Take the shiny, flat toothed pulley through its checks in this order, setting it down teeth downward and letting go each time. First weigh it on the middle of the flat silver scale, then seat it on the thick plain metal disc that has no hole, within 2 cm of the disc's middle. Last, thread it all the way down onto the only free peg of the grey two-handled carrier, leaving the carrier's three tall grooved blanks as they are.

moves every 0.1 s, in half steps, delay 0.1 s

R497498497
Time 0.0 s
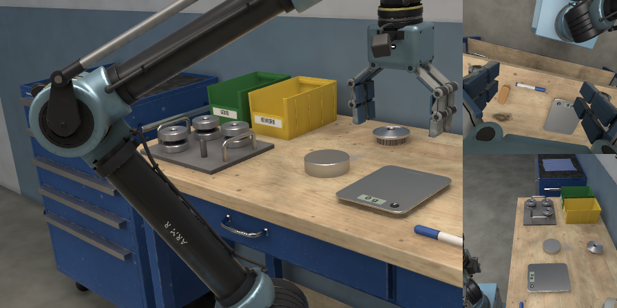C519 R563572487501600504432497573120

R502500510
R505504532
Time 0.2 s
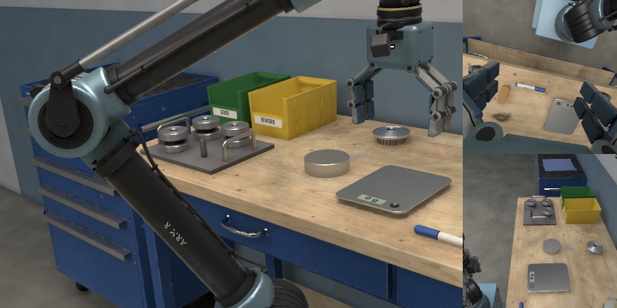C519 R563572487500600504432497573120

R511508556
R514512573
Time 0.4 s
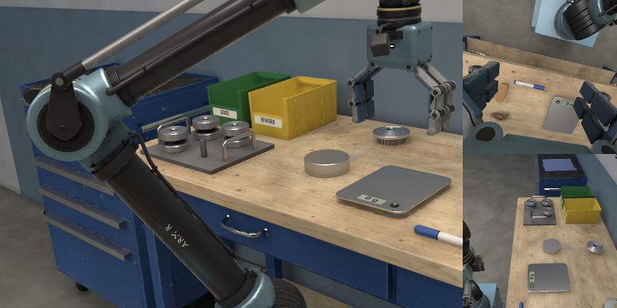C519 R564573492500600503432498573120

R517516584
R519516594
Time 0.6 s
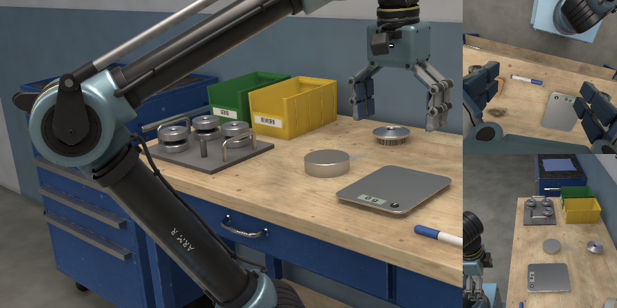C519 R565575500501600503432498573120

R522516600
R524516604
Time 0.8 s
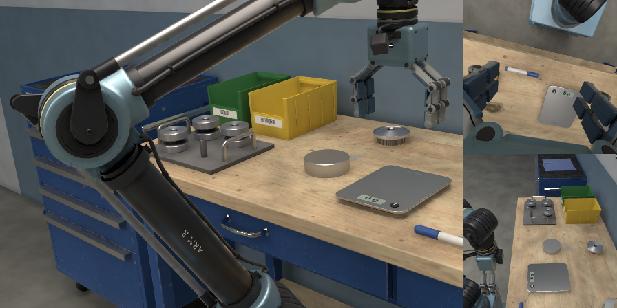C519 R568577513501600503432499573120

R524518607
R524520609
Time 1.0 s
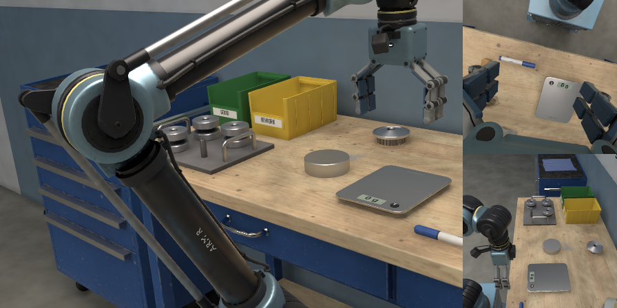C519 R571578522501600503432499573120

R524522609
R524520609
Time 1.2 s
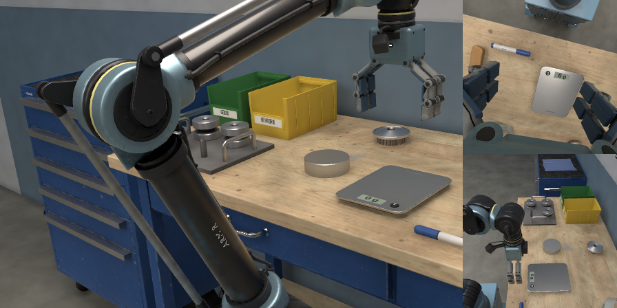C519 R573581534501600503432499573120

R521518610
R521518610
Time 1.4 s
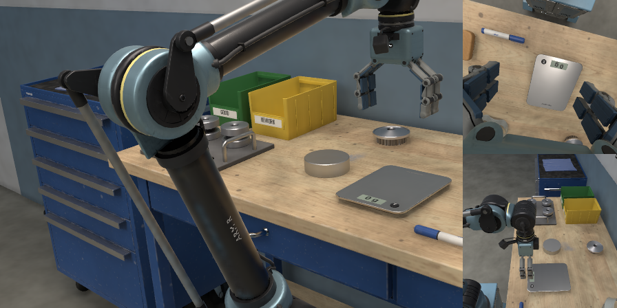C519 R576583545501600503432498573120

R521520610
R521522610
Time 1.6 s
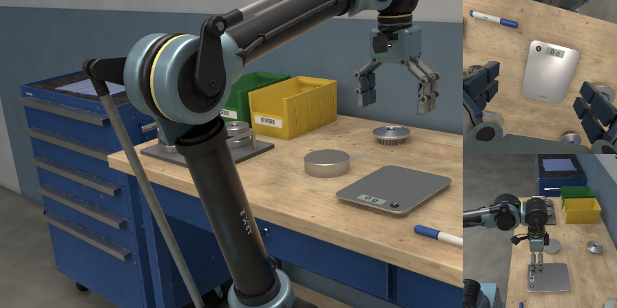C519 R578585557501600503432498573120

R523522608
R525520608
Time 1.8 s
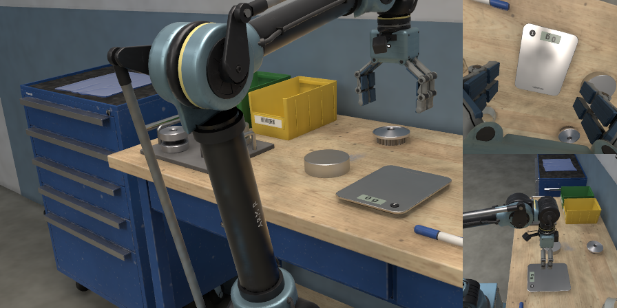C519 R581588572501600503432498573120

R527518607
R524516607
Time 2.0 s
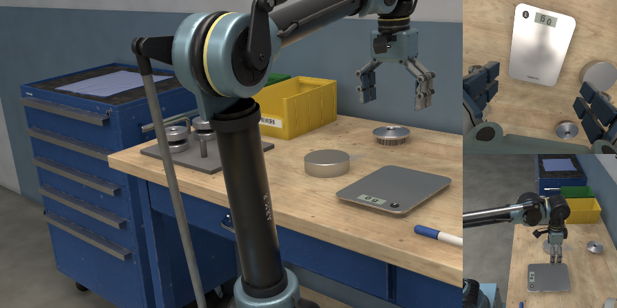C519 R583590581501600503432498573120

R523516608
R521518610
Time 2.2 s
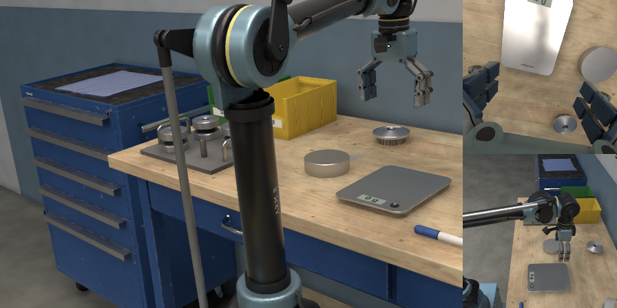C519 R586592592500600503432498573120

R520520608
R518522610
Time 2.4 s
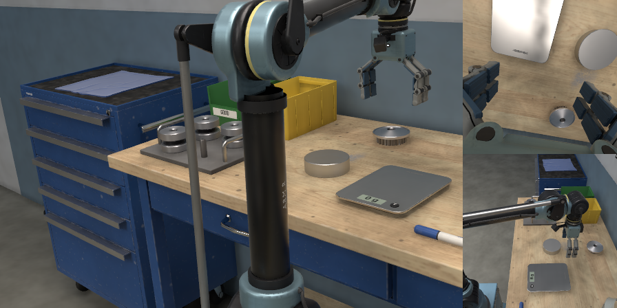C519 R588595607500600503432498573120

R521524610
R524528609
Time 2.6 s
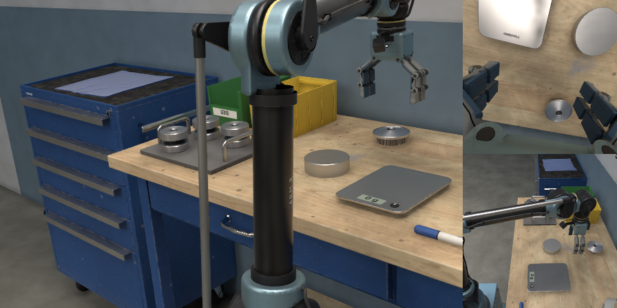C519 R590597616500600503432498573120

R527532607
R527536604
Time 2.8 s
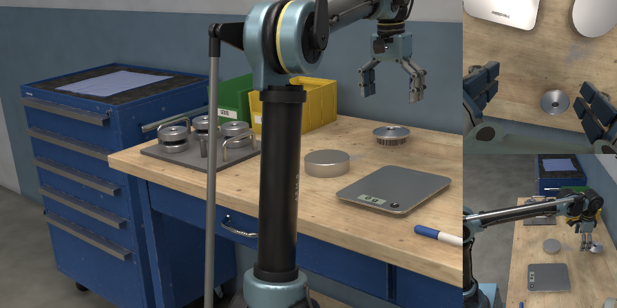C519 R592600627500600503432498573120

R526542598
R523552595
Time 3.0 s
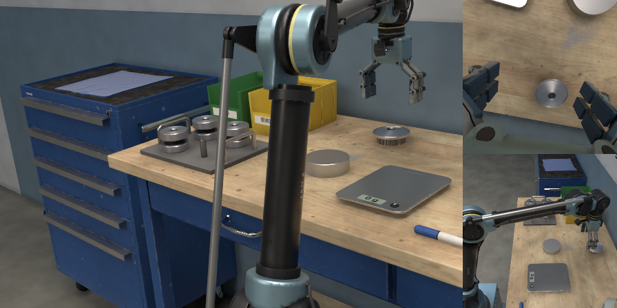C519 R595604638500600503432498573120

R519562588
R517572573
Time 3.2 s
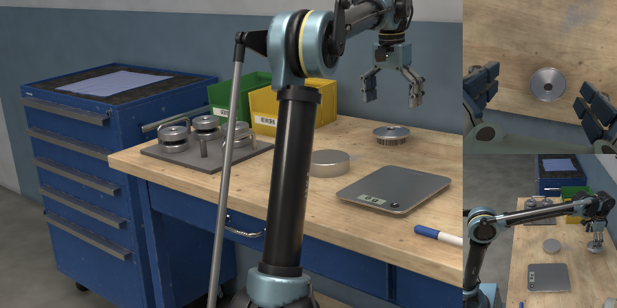C519 R598610649500600503432498573120

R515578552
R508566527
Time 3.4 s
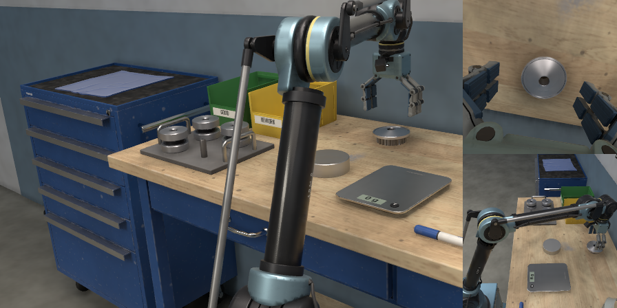C519 R599619656500600503432498573120

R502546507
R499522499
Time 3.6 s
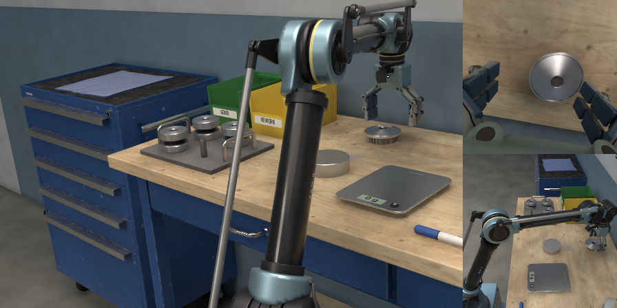C519 R600626658500600504432498573120

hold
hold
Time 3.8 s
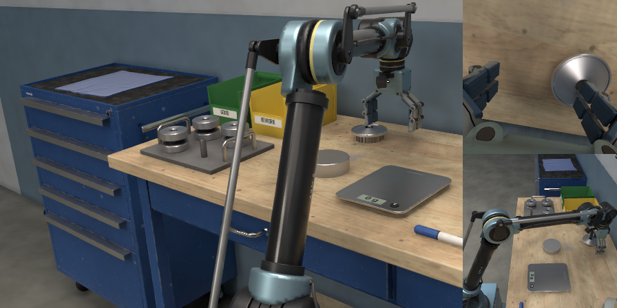C519 R600628658500600504432497573120

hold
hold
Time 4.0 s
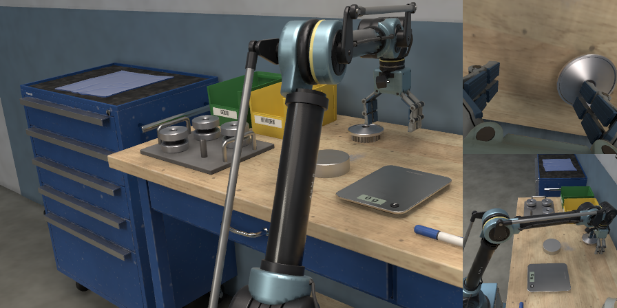C519 R600628658500600504432497573120

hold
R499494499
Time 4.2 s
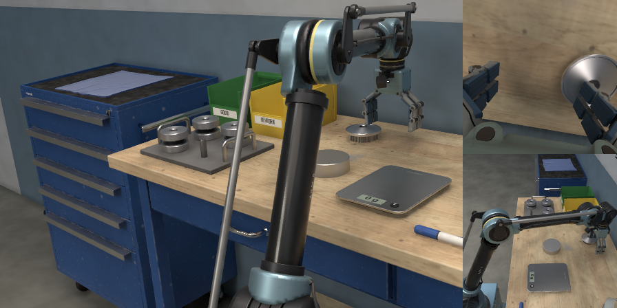C519 R600627658500600504432497573120

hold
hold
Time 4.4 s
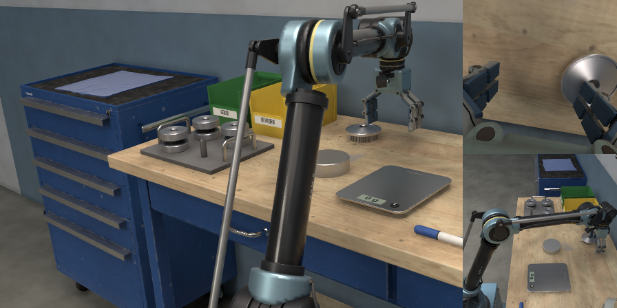C519 R600627658500600504432497573120

hold
R479496511
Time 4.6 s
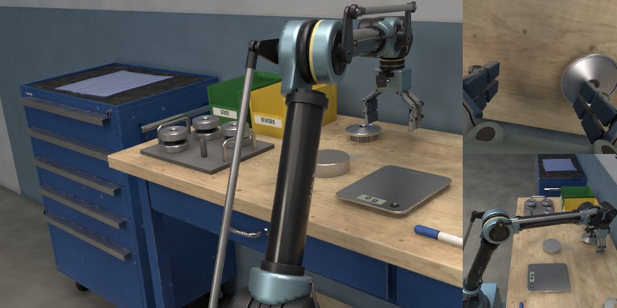C519 R600627658500600504432497573120

R458496524
R436498539
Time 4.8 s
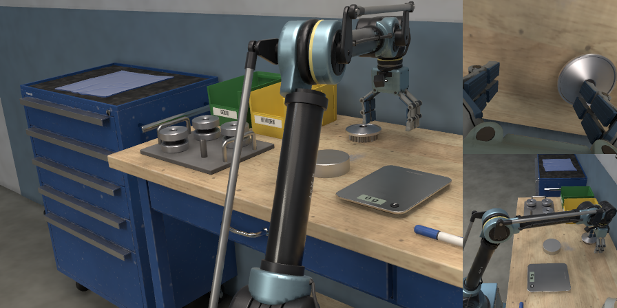C519 R596627661500600504432497573120

R428498545
R435498541
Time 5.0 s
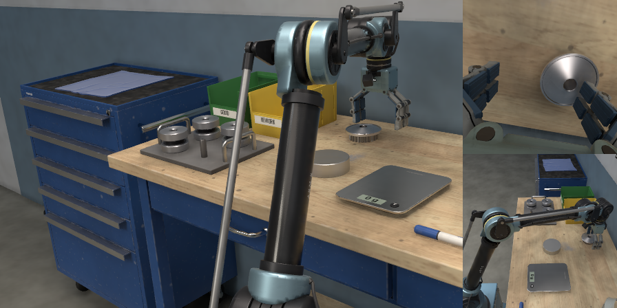C519 R591627664501600504432497573120

R456496530
R478498515
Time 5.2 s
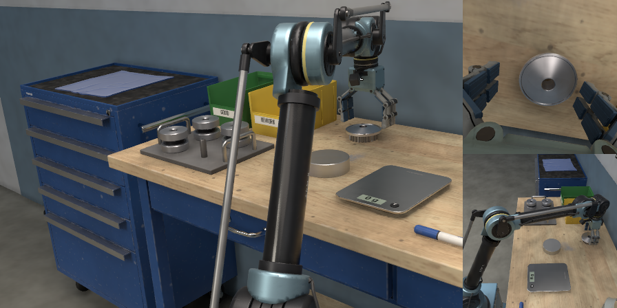C519 R584627669501600504432498573120

hold
hold
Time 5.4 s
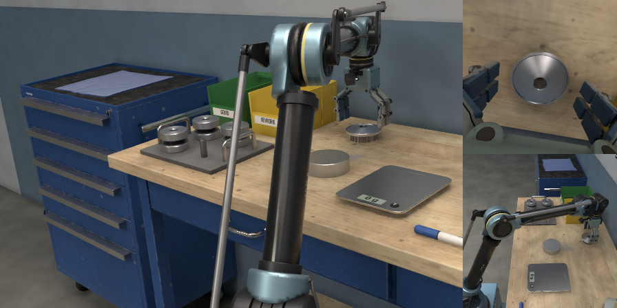C519 R583627670501600504432498573120

R499496499
R499498499
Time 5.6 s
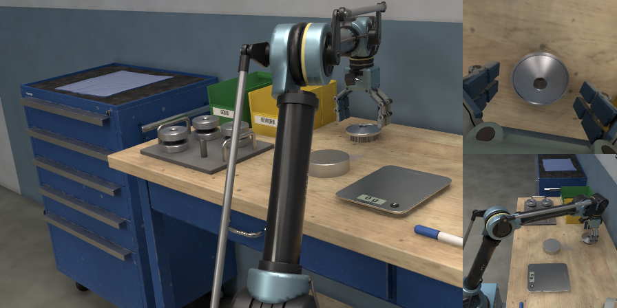C519 R583627670501600504432497573120

R500512500
R501524501
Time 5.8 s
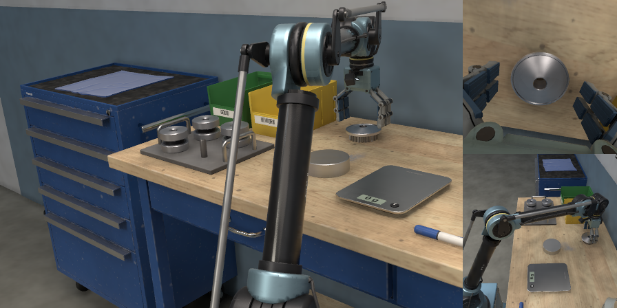C519 R583627670500600504432497573120

R501528501
R499524499
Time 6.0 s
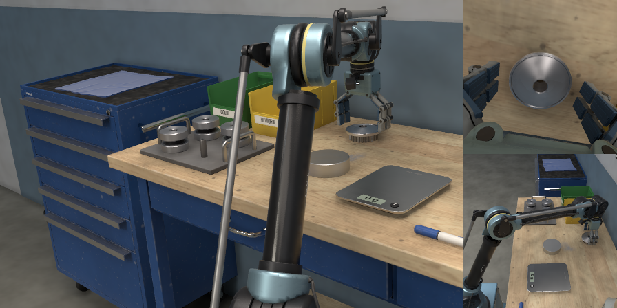C519 R583631670500600504432497573120

R499514499
hold
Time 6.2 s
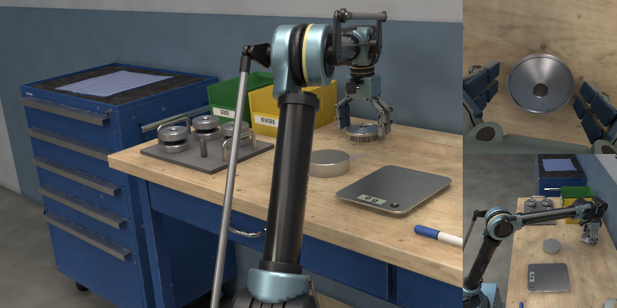C519 R583634670500600504432497573120

hold
R499496499500500500460
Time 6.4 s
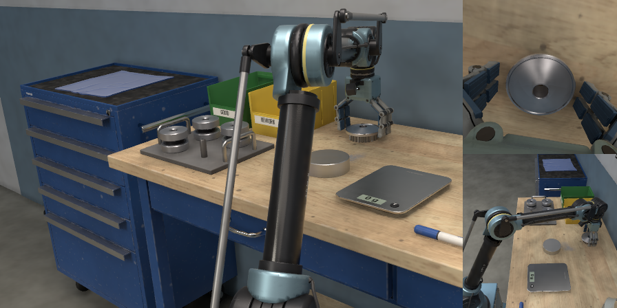C519 R583634670500600504432497573120

hold
hold
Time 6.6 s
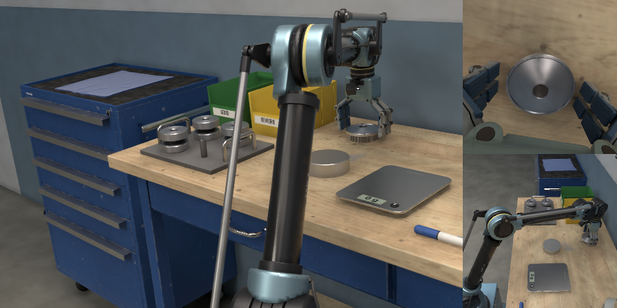C519 R583634670500600504432497573108

hold
hold
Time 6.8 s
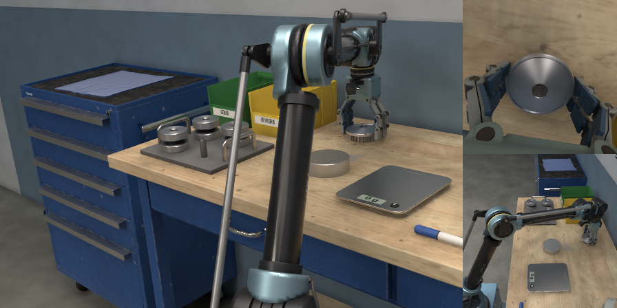C519 R583633670500600504432497573096

hold
R499492499
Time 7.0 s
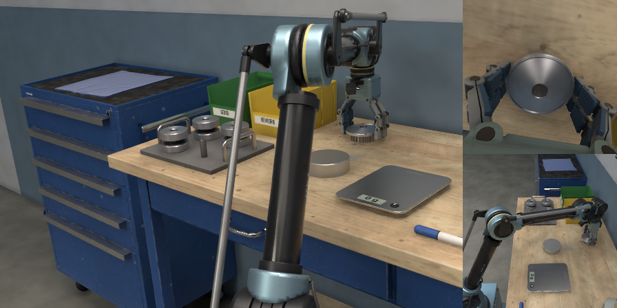C519 R583633670500600504432497573096

R499482499
R499466499
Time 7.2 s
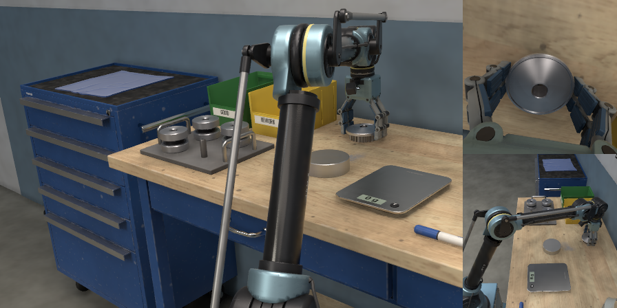C519 R583633670500600504432497573096

R499452499
R496450499
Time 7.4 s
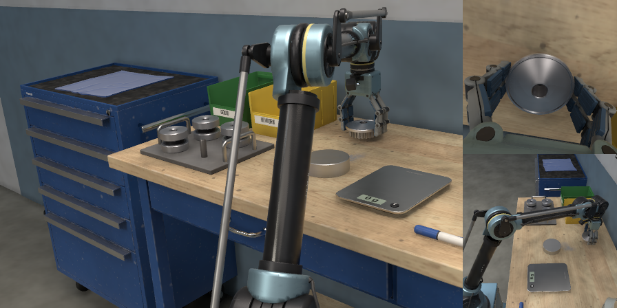C519 R583628670500600504432497573096

R496458499
R497474500
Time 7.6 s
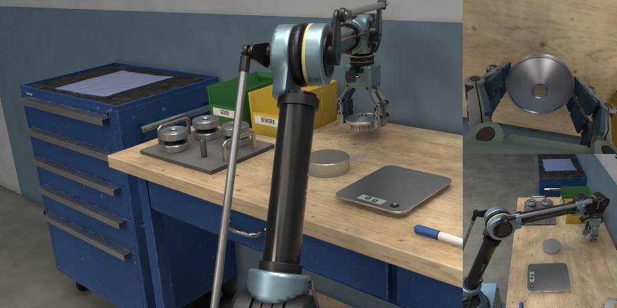C519 R583624670500600504432497573096

R499486499
hold
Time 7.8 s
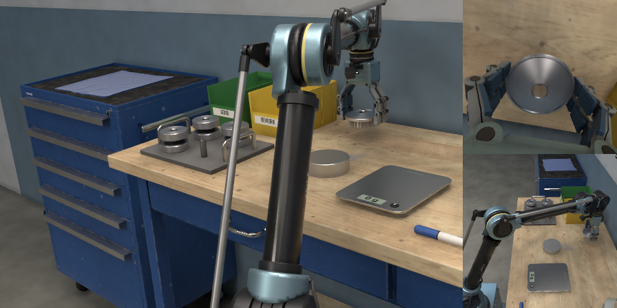C519 R583623671500600504432497573096

hold
hold
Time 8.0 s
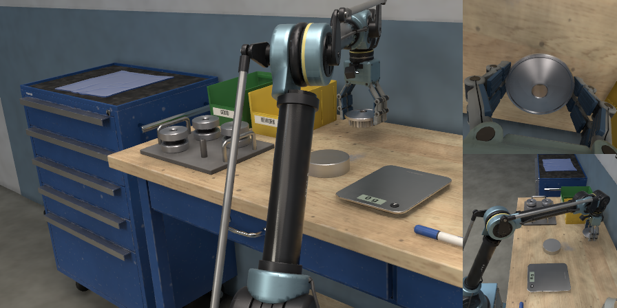C519 R583623670500600504432497573096

R498486479
R497478456
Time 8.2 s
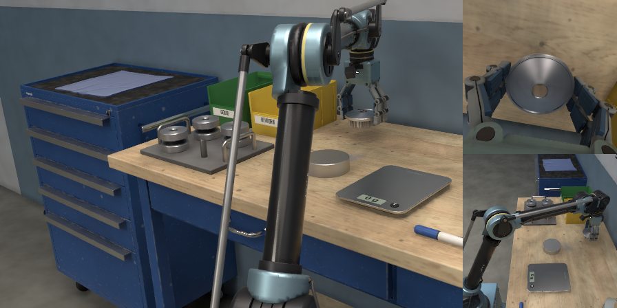C519 R583623670500600504432497573096

R499472428
R501474408
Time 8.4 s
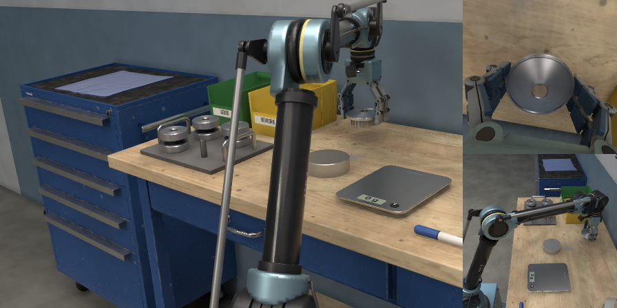C519 R583620662500600504432497573096

R499480395
R495490394
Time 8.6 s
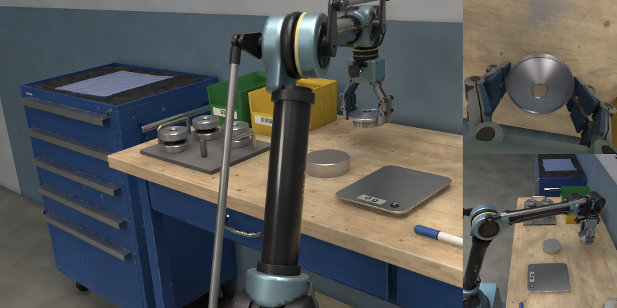C519 R583618654500600505432497573096

R495492394
R497494391
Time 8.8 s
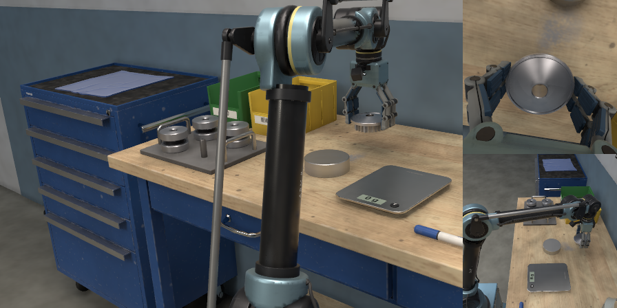C519 R582618643500600505432497573096

R497494391
R494496391
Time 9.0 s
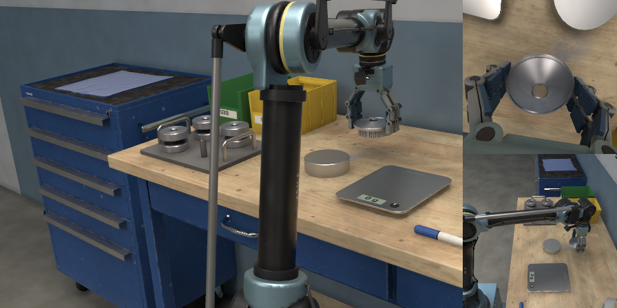C519 R582618631500600505432497573096

R497494394
R500492394
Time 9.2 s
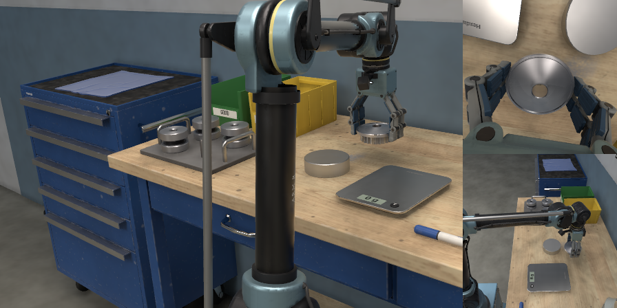C519 R582618620500600505432497573096

R500494391
R499494390
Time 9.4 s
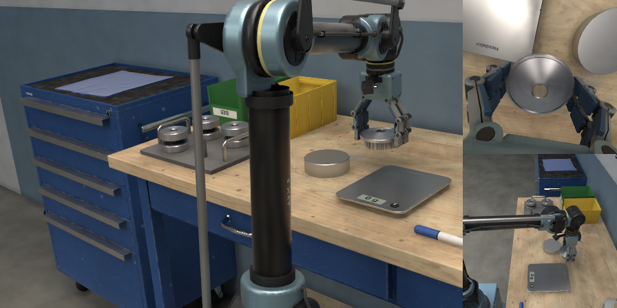C519 R582618609500600505432497573096

R499496392
R502498392
